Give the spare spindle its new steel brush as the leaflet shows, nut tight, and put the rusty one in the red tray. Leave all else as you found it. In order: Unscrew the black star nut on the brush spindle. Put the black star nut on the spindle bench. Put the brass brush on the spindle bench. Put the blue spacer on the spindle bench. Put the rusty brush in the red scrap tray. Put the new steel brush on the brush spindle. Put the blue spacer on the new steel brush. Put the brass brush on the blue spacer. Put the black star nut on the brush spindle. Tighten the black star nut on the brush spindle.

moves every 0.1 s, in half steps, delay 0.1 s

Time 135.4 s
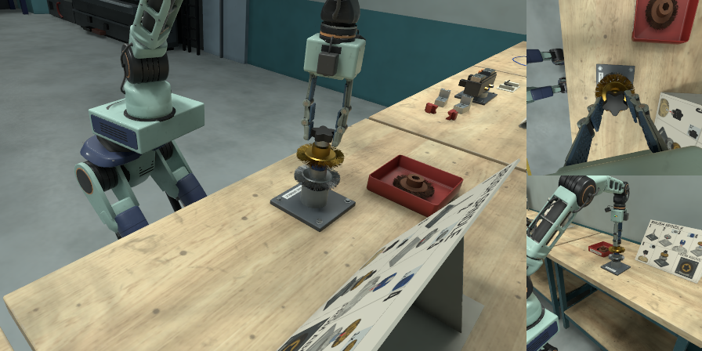C531 R533579428500600501585500448047e457507470

R501500497498606501500
R501500497500604500500e506496513
R501500497500606500500
R501500497500606500500
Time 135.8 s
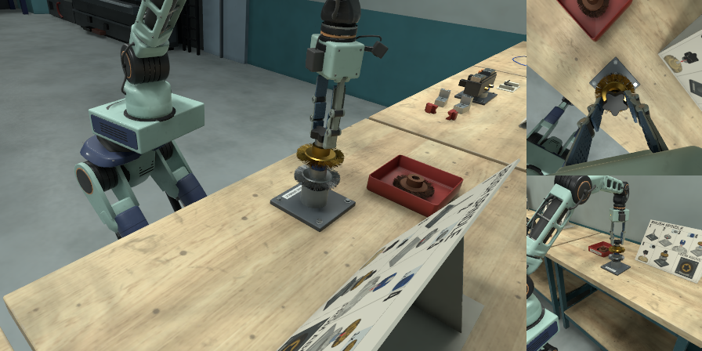C531 R534579428500600501531500405047e459506474

R501500497500600500500
R500498500500560500500
hold
hold
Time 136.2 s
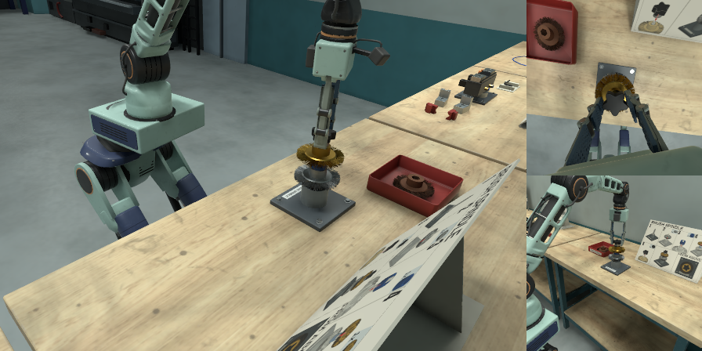C531 R534579428500600500465500406047e461505477

hold
R500498500500500500516
hold
hold
hold
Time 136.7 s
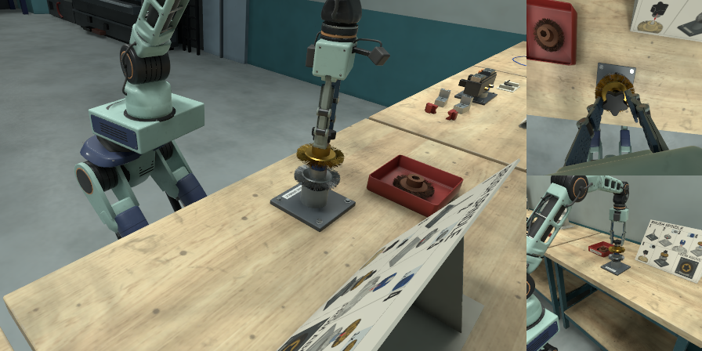C531 R534579428500600500465500406053e461505477

R500502500
hold
R500502500500476500500
R500500500500434500500e491504486
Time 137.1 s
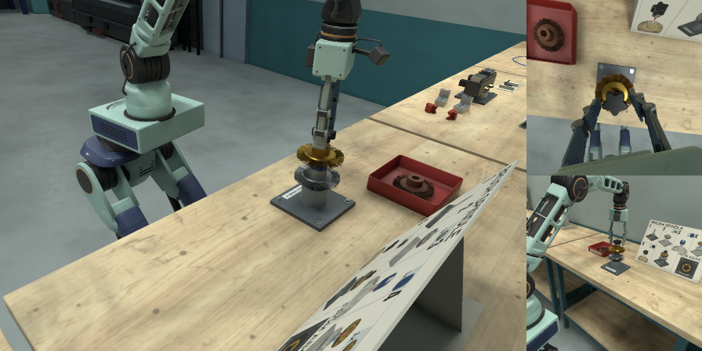C531 R534579428500600500467500406063e461505477

R499500498500404500500
R497500499500394500500
R498500501500396500500
R500500500498396501500e489508481
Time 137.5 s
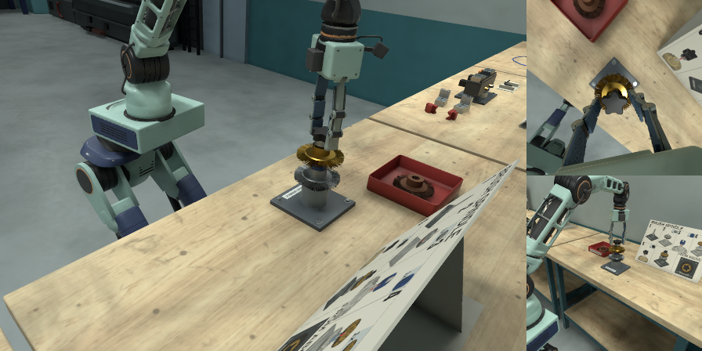C531 R534579428500600500537500407063e459506474

R500500500500394500500
R499500498500396500500
R500500500500396500500
R500500500500394500500
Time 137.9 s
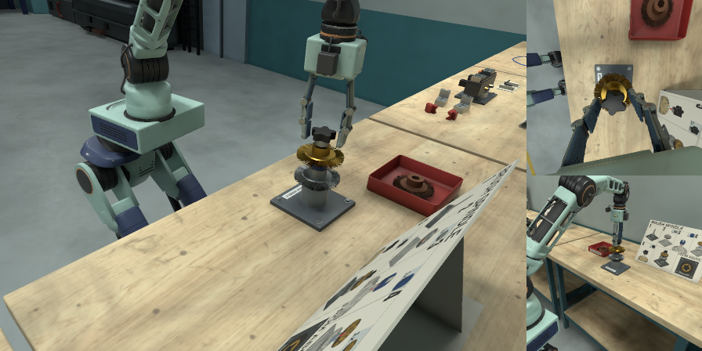C531 R534579428500600500593500463063e457507470

R499500498500398500500e491510480
R500502500500396500500
R499502498498398501500
R498500501498396501500e491512480
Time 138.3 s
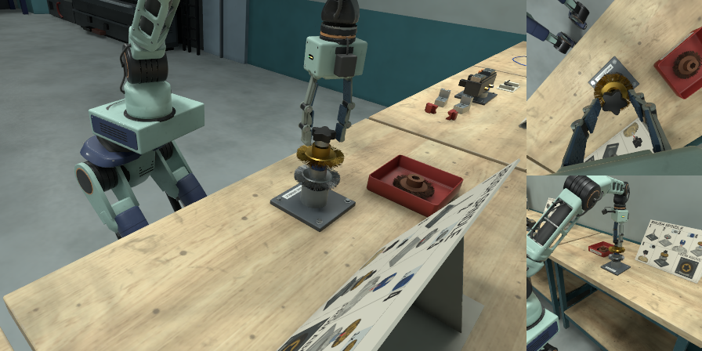C531 R534579428500600500591500541063e455509467

R498500501501396502500
R499500498501396502500
R500500500500394500500
R500500500500394500500e491514480
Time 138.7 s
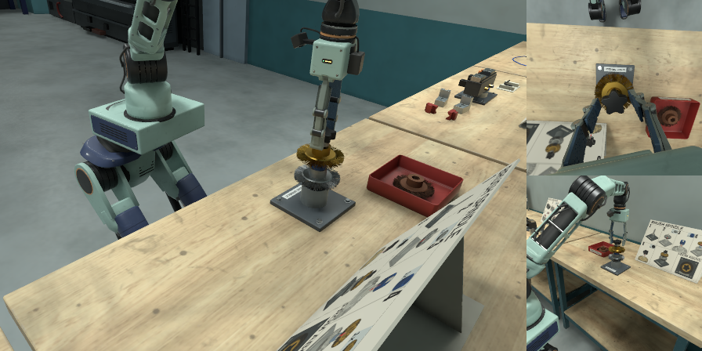C531 R533579428500600500544500590063e453512463

R500500500500396500500
R500502500500394500500
R500500500498394501500e495518480
R500500500498396501500
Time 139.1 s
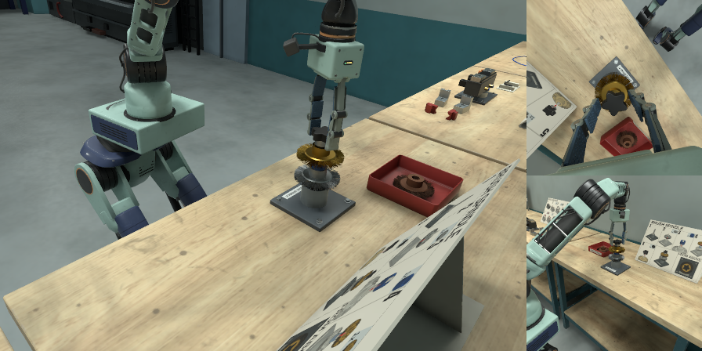C531 R533579428500600500465500594063e451515459

R499502498500398500500
R500500500500394500500
R500500500500398500500e498520482
R500500500499396503500
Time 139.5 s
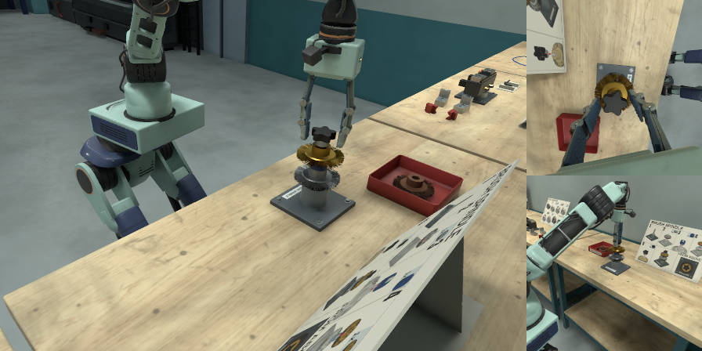C531 R533579427500600500405500530063e450518455

R499500498498396501500
R500500500500396500500e496518482
R497500499500414500460
R500502500500454500460
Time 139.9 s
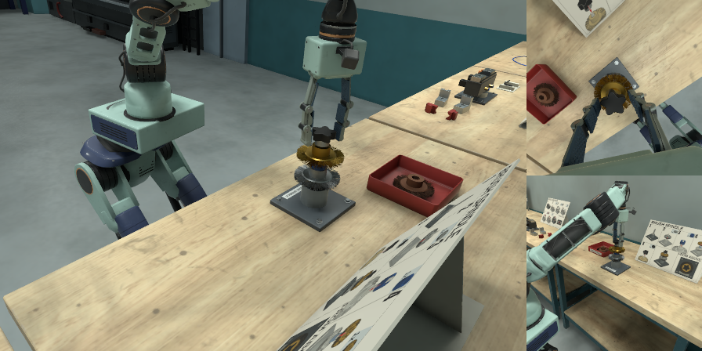C531 R533579427500600500411500454063e450523451

R501500502500482500460
R500500500500496500460
R499500498500500500490
R499500498500500500490
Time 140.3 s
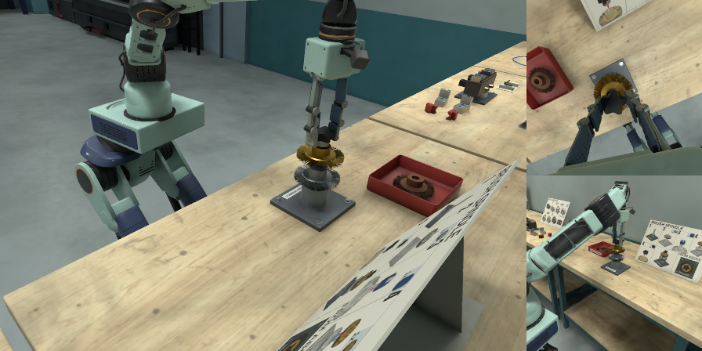C531 R533579427500600500418500442047e450524450

R499500498500500500490
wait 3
R500500500500546500500
R500500500500590500500e502486512
R500500500500606500500
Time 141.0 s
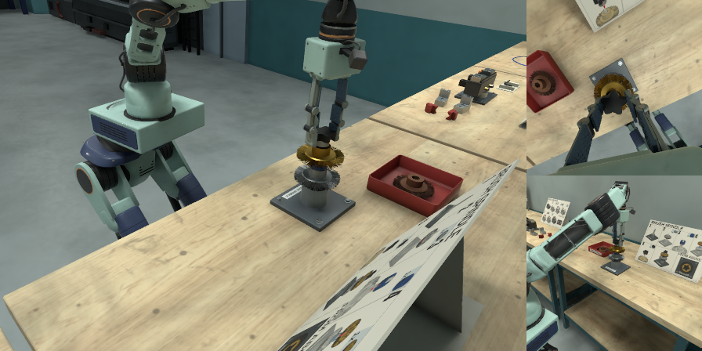C531 R533579427500600500411500454047e450523451

R500500500500604500500
R500500500500604500500e503484514
R503500501502606499500
R503500501502606499500
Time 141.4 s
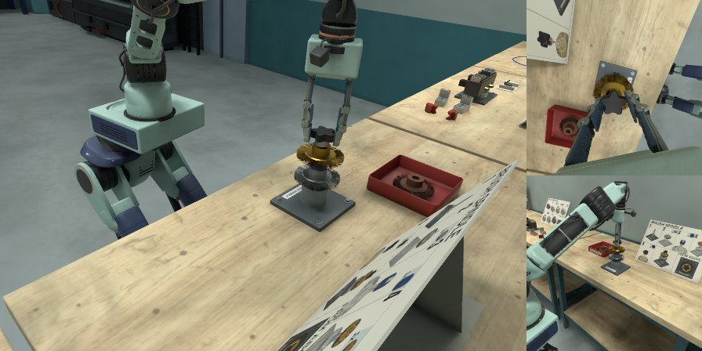C531 R533579428500600500406500533047e450519454

R503500501500606500500
R503500501500606500500e506486517
R502500499500606500500
R504500499500606500500
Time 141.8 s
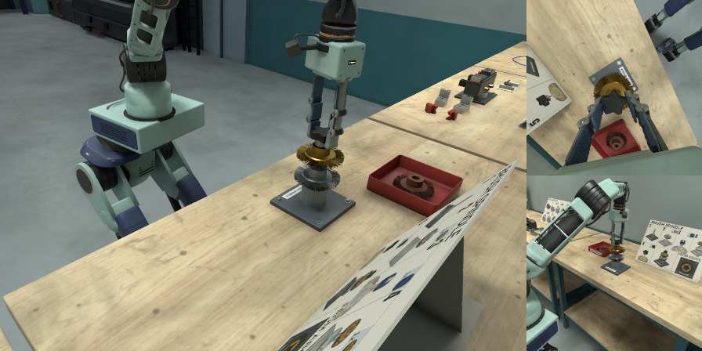C531 R533579428500600500459500591047e451515458

R504500499500606500500
R504500499499604498500e507488514
R504500499499604498500
R504500499499608498500
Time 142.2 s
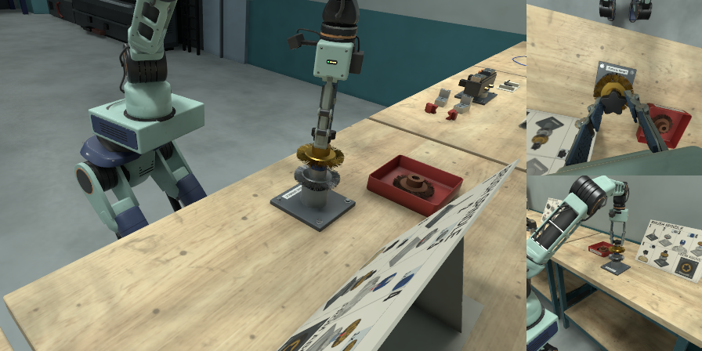C531 R533579428500600500537500593047e453512462

R503500497499606498500
R503500497499604498500e507492514
R503500497499606498500
R503500497499606498500
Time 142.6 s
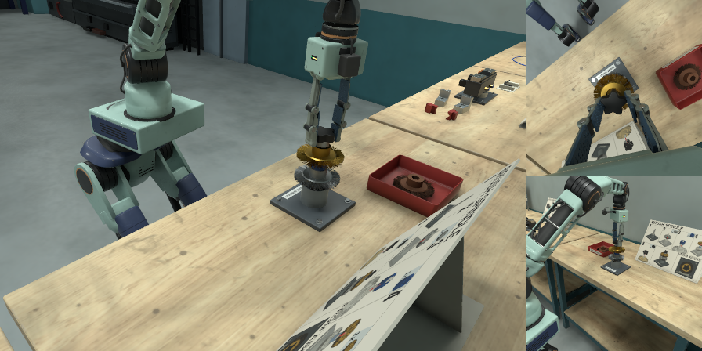C531 R534579428499600500593500536047e455510466

R503500497499604498500
R501500497499606498500
R501500497499606498500e505492513
R501500497499606498500
